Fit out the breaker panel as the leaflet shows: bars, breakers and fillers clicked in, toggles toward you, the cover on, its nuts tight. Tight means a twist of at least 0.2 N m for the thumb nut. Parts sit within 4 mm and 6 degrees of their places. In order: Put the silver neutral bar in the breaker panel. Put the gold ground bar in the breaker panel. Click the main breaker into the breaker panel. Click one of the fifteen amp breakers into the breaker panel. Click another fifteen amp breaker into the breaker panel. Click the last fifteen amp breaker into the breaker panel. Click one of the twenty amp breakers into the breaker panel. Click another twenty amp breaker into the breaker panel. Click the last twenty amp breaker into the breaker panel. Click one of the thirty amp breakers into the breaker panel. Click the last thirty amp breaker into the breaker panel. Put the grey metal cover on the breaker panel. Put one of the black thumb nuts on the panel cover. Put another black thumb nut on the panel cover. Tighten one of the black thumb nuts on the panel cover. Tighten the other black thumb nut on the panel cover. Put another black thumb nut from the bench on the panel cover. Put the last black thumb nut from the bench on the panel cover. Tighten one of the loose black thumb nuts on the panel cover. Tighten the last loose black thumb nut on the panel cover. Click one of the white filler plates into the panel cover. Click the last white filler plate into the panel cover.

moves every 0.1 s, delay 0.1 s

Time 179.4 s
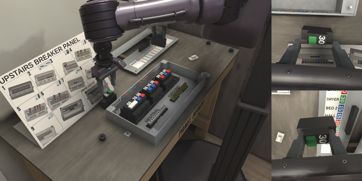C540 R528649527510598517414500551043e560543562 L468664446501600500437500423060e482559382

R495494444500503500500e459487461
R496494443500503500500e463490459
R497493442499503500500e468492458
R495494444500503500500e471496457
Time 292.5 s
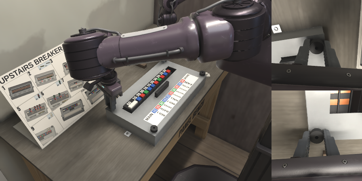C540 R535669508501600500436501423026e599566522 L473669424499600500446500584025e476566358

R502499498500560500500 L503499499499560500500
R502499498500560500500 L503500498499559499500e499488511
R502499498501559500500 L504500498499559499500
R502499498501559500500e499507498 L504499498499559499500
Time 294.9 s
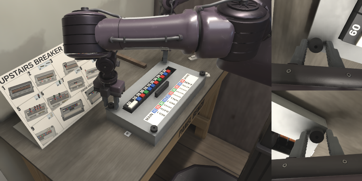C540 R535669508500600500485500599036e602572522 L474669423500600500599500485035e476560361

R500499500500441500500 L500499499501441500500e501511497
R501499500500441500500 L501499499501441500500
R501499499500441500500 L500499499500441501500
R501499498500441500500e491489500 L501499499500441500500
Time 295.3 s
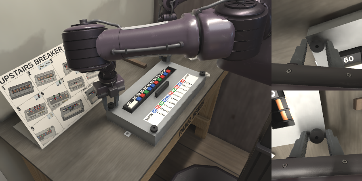C540 R535669508501600500413501550036e600568522 L474669423500600500573500568035e476565358

R500499499500441500500 L501499499500441500500
R500499500500441500500 L501499499500442500500
R501499499500441500500 L501499499500441501500e502509499
R501499499499441500500 L501499499500441501500
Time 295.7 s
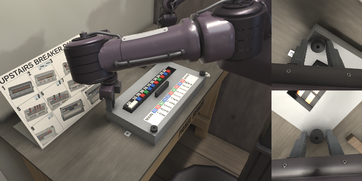C540 R535669507501600500407501463036e597563522 L474669424500600500493500600035e477570356

R501499499500441500500 L501499500500441500500
R501499499500441500500e489487498 L501499500500441500500
R501500499500441500500 L501500500500441501500
R501499500499441500500 L501500499500441500500e502508501
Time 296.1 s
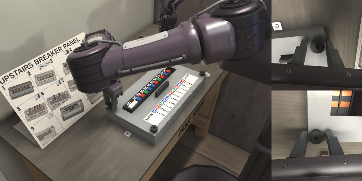C540 R535669507501600500460501408036e595559522 L474668424500600499424500565035e478573355

R501499500499441500500e495496499 L501500500500441500500e500501503
R501499499500441500500 L501500500500441501500e500500503
R502500499500442500500e497501499 L501499500500442501500e500501503
R501499499500441500500e500504500 L501499499501441500500e500500502
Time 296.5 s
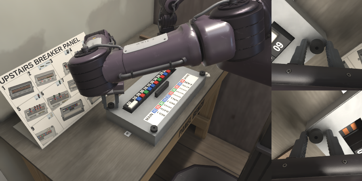C540 R535669508501600501547500412036e593555521 L473669424499600499402499482035e479575355

R502499499500441500500 L501499499501441500500
R501499499500445500464e494495498 L501499499500445500464
R500499500500466500500 L501500498500466500500
R500499500500488500500 L501499499500488500500
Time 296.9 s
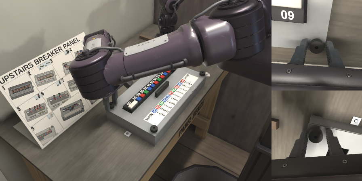C540 R535669508500600501598500479036e593554521 L474669423500600499451499413035e479577354

hold
hold
hold
hold
hold
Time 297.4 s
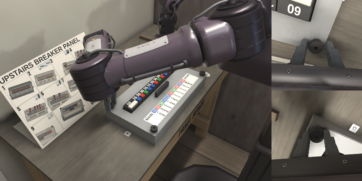C540 R535669508500600501599500490026e592554521 L474669423500600499460499408035e479578354

hold
hold
hold
hold
R502500500500525500500 L500500498500525500500e498494504
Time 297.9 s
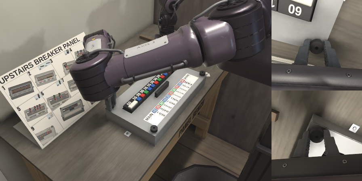C540 R535669508500600501599500489026e592554521 L474669424500600499460500408026e479578354

R502500500500550500500 L500500498500550500500
R502500500500559500500 L500500498500558500500
R502500500500559500500 L500499498500559500500
R503500500500559500500 L501500499500559500500e497489507
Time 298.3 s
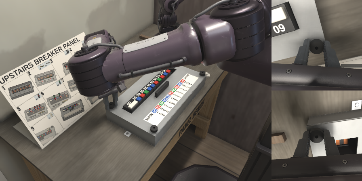C540 R535669508501600501569500428026e595558522 L473669424500600499410500455026e478575354

R503500500500559500500 L501500499500559500500
R504500499501560500500 L501500499500560500500
R504501499501560500500 L502500499500559500500
R504501498500559500500e501510499 L502500499499559500500e497488509
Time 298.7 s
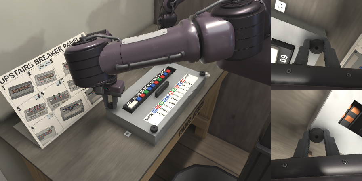C540 R535669508500600500487500401026e598563522 L473669424499600500409500542026e477570356

R503501498500559500500 L503500499499559500500
R503501498500560499500 L503500498499560500500
R503501498500559500500 L503500498500560499500
R503501497500559500500 L504500498499559499500e499489508
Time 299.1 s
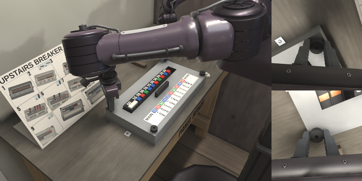C540 R535669508500600500409500458026e601569522 L473669424499600500488500599026e476564358

R502501497500560500500 L504500497499559500500e499488510
R502501497500559500500 L504500497499559500500e499488511
R502500497500559500500 L504500497499560499500e499489513
R501500497500559500500 L503500497498559499500e500489513
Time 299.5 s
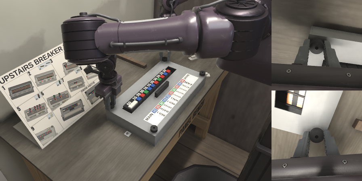C540 R535669508500600500406500534026e602572522 L473669424499600501561500579026e476560360

R501500497500560500500 L503500497498559500500
R501500498500560501500 L503500496499559500500e500496508
R501500498500559501500e498503499 L502500496499559500500e500501504
R501500498500558500500e495500499 L501500496499559500500e499501504
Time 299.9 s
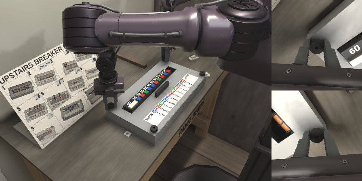C540 R535669508500600500469500595026e604576521 L474669424500600501600500502026e476556363

R501500498500559500500 L501499496499560500500e500502503
R501500499500559500500e497501499 L501499496499560500500e500498506
R502500499500555500514 L501499497499554500514
R502500499501535500510 L500499497499534500510
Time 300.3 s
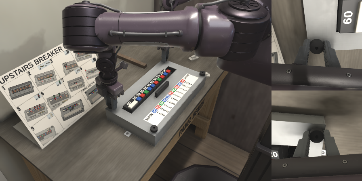C540 R535669508500600500562500579026e604576521 L474669424500600501557500418026e476554364

L500499497499512500500
hold
hold
hold
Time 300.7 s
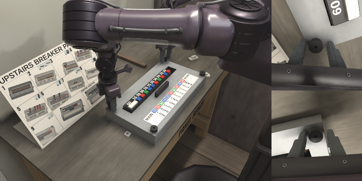C540 R536669508500600500570500572037e604577520 L474669423500600500547500412038e476553365

R500499500500496500500e495497500 L501500500500496500500
R500499500500475500500e494493501 L501500500500475500500
R500499499499453500500 L501499499500453501500
R500499498499443500500 L501499498500443501500
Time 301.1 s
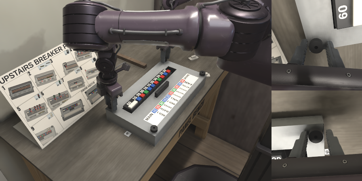C540 R535669508500600500539500592036e603575521 L474669424500600500576500435036e476556363

R500499498500441500500 L501500498500441500500
R500499499500441500500e493491501 L501500499500441500500
R501499500500441500500 L501499500500441500500
R501499500500441500500 L501499500500441501500
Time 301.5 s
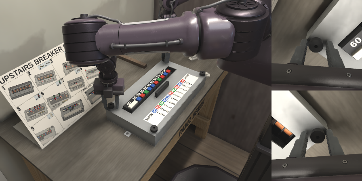C540 R535669508500600500463500593036e602572521 L474669423500600500600500507036e476561361

R501500499500441500500e493490501 L501500500500441501500e502512498
R501500499500441500500 L501500499500441501500
R501499499500441500500 L500499499500441500500
R501499499500441500500 L500499499501441500500e502511497
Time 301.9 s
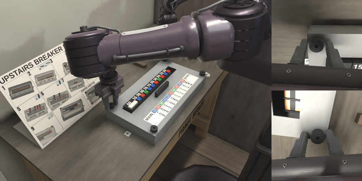C540 R535670508501600500404501529036e600568522 L474669424500600499557501582036e476566358

R501499499500441500500 L501500499500441501500
R501499499499441500500e490489499 L501500499500441501500
R501499499499441500500 L501499499500441500500
R500499500500441500500 L500499499500441500500
